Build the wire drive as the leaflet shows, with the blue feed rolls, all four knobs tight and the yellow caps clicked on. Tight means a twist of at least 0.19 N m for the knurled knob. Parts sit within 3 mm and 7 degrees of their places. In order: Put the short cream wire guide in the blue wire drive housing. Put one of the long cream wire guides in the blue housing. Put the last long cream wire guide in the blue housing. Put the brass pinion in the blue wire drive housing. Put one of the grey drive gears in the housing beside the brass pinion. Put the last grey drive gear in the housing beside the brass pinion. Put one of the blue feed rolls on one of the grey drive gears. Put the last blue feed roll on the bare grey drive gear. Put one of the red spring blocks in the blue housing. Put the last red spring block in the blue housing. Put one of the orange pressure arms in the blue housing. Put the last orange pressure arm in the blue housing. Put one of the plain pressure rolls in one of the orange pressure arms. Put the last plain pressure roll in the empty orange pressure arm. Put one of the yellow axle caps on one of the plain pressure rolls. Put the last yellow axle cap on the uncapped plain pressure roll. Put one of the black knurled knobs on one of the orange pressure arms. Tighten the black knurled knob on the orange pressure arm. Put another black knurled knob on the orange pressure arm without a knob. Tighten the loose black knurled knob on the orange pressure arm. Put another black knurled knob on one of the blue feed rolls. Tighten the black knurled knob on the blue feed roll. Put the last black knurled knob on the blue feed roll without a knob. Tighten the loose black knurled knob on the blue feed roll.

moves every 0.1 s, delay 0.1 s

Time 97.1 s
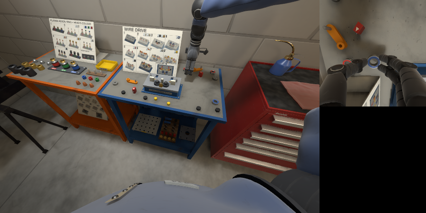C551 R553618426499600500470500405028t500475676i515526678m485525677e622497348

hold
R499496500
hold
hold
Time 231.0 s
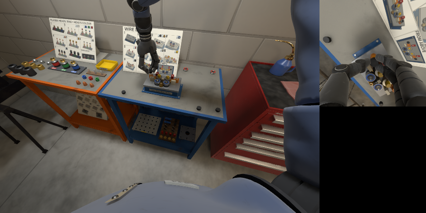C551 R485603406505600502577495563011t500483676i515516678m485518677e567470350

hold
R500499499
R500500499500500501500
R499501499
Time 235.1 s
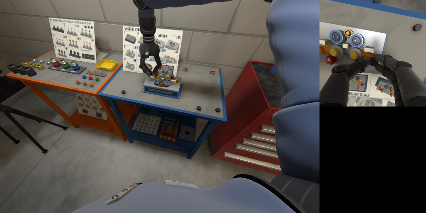C551 R487606406500600500401500516011t500482677i515515678m485517677e585502365

R498496498500546500500
R498496499500547500500t500510496i500494497e501508503
R498495499500547500500i500494498m500495498e500501501
R497491499500546500500e495478492
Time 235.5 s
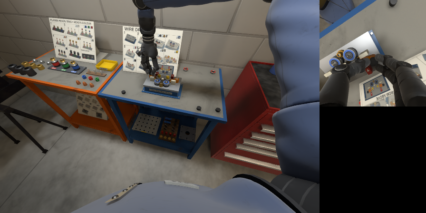C551 R486606406501600500440501580012t500482677i515515678m485517677e585502365

R498488499501538500500e492467488
R498489499501521500500e495478491
Rt500496502i500504501m500501502e499495498
hold
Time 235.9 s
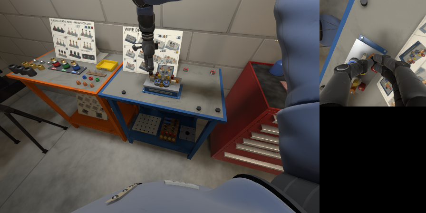C551 R486603406501600500479500598000t500491673i515510676m485513676e582492362

Rt500493503
R500499499i500502501
hold
R499497498
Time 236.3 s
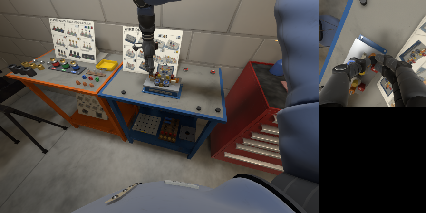C551 R486603406500600500479500598010t500483677i515516678m485516678e582493361

R499498498
hold
hold
hold
R500497499500487500500e496489495
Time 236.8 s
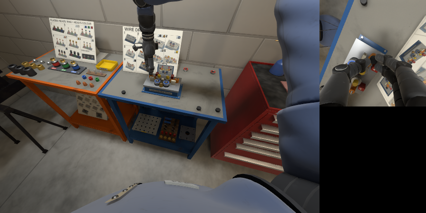C551 R486603406500600500479500598010t500483677i515516678m485516678e583493361

R500495499500472500500
R500495499500460500500e495484493
R501498499500453500500e495486494
R501499500500450500500
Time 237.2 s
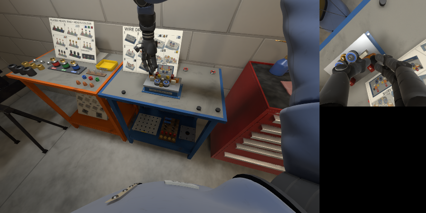C551 R487602406500600500439500580010t500483677i515516678m485516678e581487359

R500499500500449500500e494488494
R500499500500449500500
R499498500500449500500e491486493
R499499500500449500500
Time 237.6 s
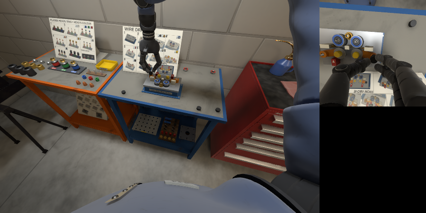C551 R487602407500600500401500517010t500483677i515516678m485516678e578480355

R499498501501449500500e490485493
R499498501500450500500
R499497500500450500500e488485492
R498499500500449500500
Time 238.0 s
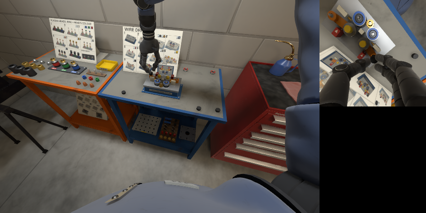C551 R487602407500600500416500446010t500483677i515516678m485516678e574474352

R498498500500448500500e486485490
R498498500500447500500
R498498500501447501500e485485490
R497499499500447501500
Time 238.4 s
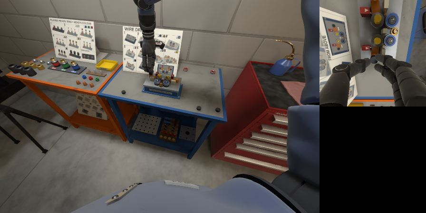C551 R487602408500600500468500405010t500483677i515516678m485516678e568466347

R497498498500447500500
R497499498501447500500e481486489
R498498498501447500500
R498498497500447500500
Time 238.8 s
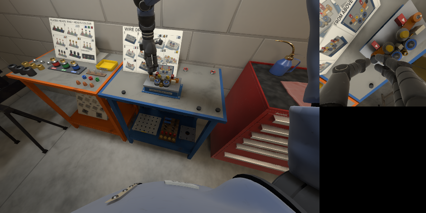C551 R486602408500600500553500415010t500483677i515516678m485516678e561460342

R499498497500447500500e481488489
R499499498500447500500
R499498498500448501500
R499499497500450501500e493498497
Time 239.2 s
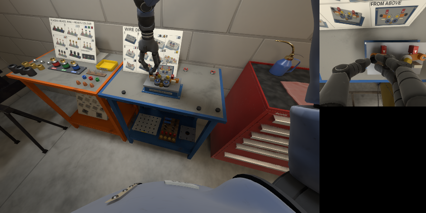C551 R486602407500600500594500467010t500483677i515516678m485516678e552453337

R500499498500451500500e499501501
R500499498500452500500e501503503
R500499498500452500500e501502502
R500499497500452500500e501502502
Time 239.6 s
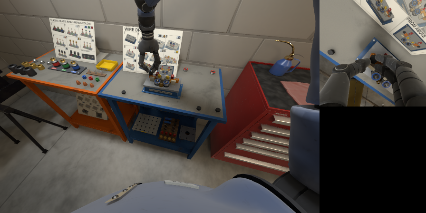C551 R486602407500600499592500538010t500483677i515516678m485516678e551452335

R499498497500451500500e500502502
R499500497500455500500e500503503
R500502498500461500500e500504504
R500505498500478500500e506509510
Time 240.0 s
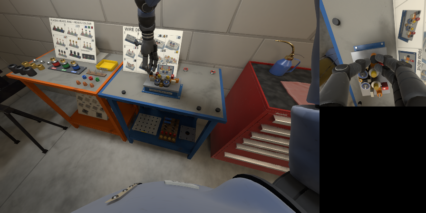C551 R486603406500600499540500592010t500483677i515516678m485516678e551452335

R499507499500500500500e515517517
R498506500500520500500e528527525
R499503500500533500500e529529525
R499501500500543500500
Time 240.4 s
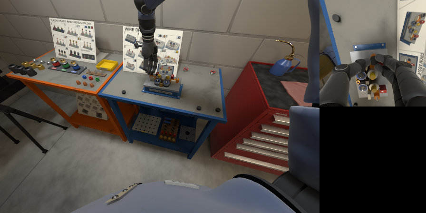C551 R486605406500600500546500589010t500483677i515515678m485516678e558457340

R497500500500550499500
R497500500500554499500t500501500
R498500501500555500500
R499500501500554500500t500502499
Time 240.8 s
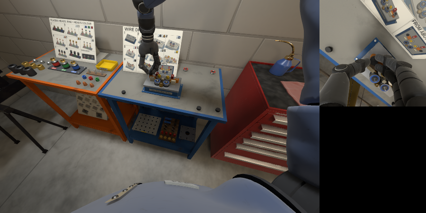C551 R486605407500600500593500537011t500482677i515515678m485517678e566466347

R499501501500554500500m500498499e511520514
R499501500500554499500
R499501500500554499500m500497499
R500501501500553500500t500502500
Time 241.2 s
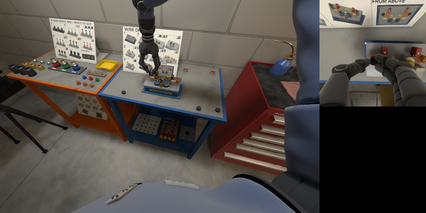C551 R486605407500600500595500470011t500482676i515515678m485517678e572473352

R500501501500552500500e509520510
R500501500500552500500t500502500
R500501499500552499500
R501501499500552499500m500496500e507518510
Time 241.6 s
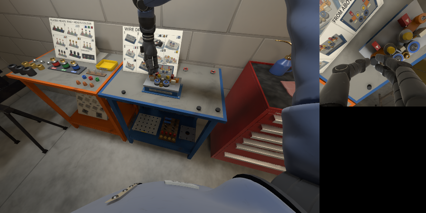C551 R486605408499600500548500413011t500483677i515516678m485517678e577481356

R501501499500552500500m500495499
R501501498500552500500e507518508
R501501498500552499500
R500501498500552499500t500502499m500494498
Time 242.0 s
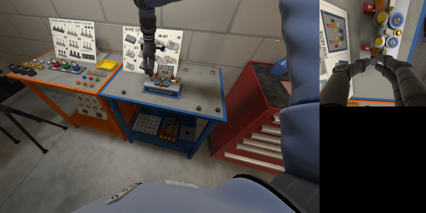C551 R487605408499600500476500403011t500483677i515516678m485517679e581488359

R500502499500552500500e505517508
R500501499500551500500i500499499
R500501498500550500500
R500501498500550499500i500498499e503516506
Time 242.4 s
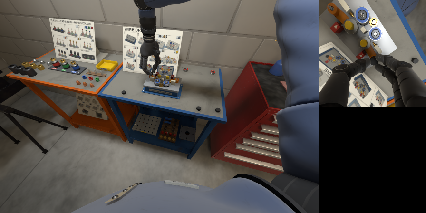C551 R487605407499600501412500453011t500483677i515516678m485516678e583494362

R500500498500550499500
R499500497500550500500m500494499e501513505
R499500498500550500500i500497500
R499500498500549500500m500494498
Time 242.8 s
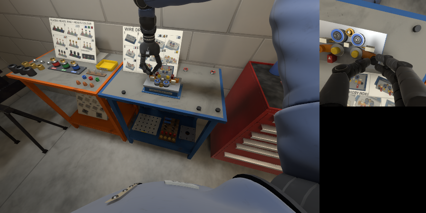C551 R487605407500600501401500514011t500483676i515516678m485516678e585499363

R499501498500548500500m500494498e500508503
R498501497499547500500e496493498
R498501497499545500500t500503500e491477493
R498500498500542500500e488468489
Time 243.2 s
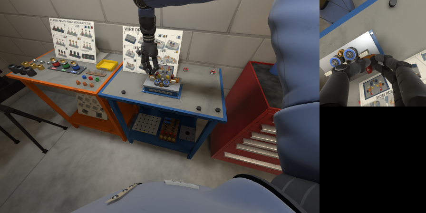C551 R487605406500600500439500579010t500482677i515516678m485515678e585500364

R498496498500534499500e491477491
R499492498500524500500i500498499m500495498e497491496
R499493499500513500500t500503499
Rt500500499i500501500
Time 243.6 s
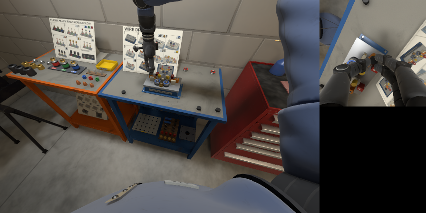C551 R487604406500600500478500598006t500485677i515514678m485513678e582491360

Rt500498500
Rm500498499
Rm500501500
Rm500504501
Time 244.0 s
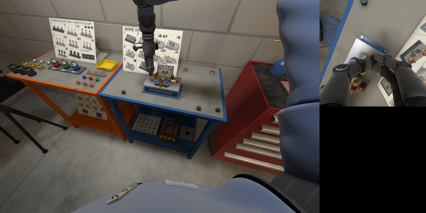C551 R486603406500600500480500598007t500484676i515515678m485511676e582490360

hold
Rm500503501
R499499499
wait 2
R499497500500486500500
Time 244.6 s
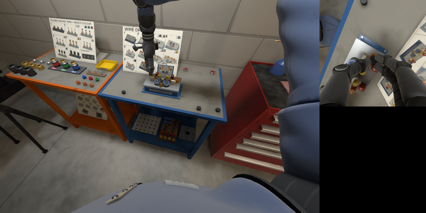C551 R486603406500600500479500598009t500483677i515515678m485515678e582490360

R500496500500471500500
R500496500500460500500e496489495
R500498499500453500500e495487494
R500499499500450500500
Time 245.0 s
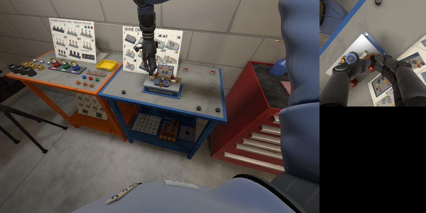C551 R487603406500600500446500584009t500483677i515515678m485515678e581487359

R500499500500449500500e494487494
R500499500500449500500
R500498500501450500500e492485493
R500499500500450500500
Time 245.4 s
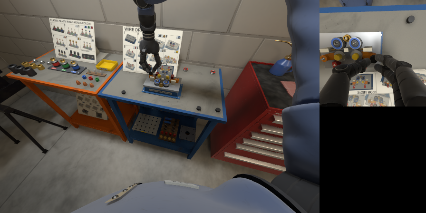C551 R487603407500600500406500535009t500483677i515515678m485515678e578481356

R499499500500449500500e489485492
R498499500500449500500
R498499500500449500500
R498499500500449501500e488486492
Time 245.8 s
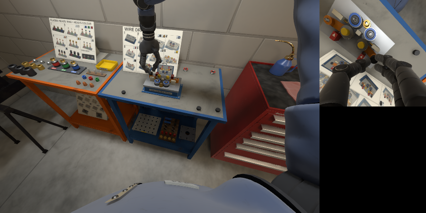C551 R487603407500600500411500454009t500483677i515515678m485515678e574474352

R498499500500449500500
R497497499501448500500
R497498500501447500500e486486491
R498498499500447500500
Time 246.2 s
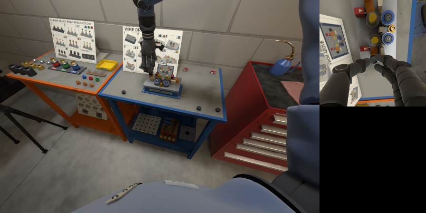C551 R487603408500600500467500405009t500483677i515515678m485515678e568467348

R498498499500447500500e483485489
R498498499500447501500
R498498498500447500500e481486488
R498498498500447500500
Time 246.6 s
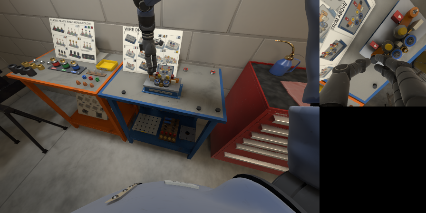C551 R486602408500600500544500410009t500483677i515515678m485515678e561460343

R498498498500446500500
R499499497500445500500e479488488
R499499498500446501500
R499498498500449501500e491496496
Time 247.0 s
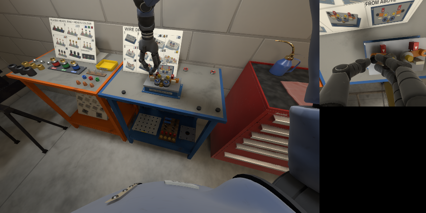C551 R486602408500600499591499459009t500483677i515515678m485515678e552454337

R500498498500451500500e500501502
R500499498500452500500e502503503
R500499498500452500500e501503503
R500499498500451500500e501502502
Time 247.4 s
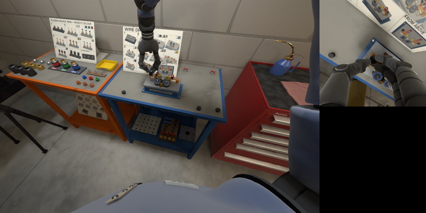C551 R486602407500600499592500540009t500483677i515515678m485515678e550452335

R499499498500451500500e500502502
R499501498500456500500e500504503
R499502498500463500500e501505505
R499505498e507510511
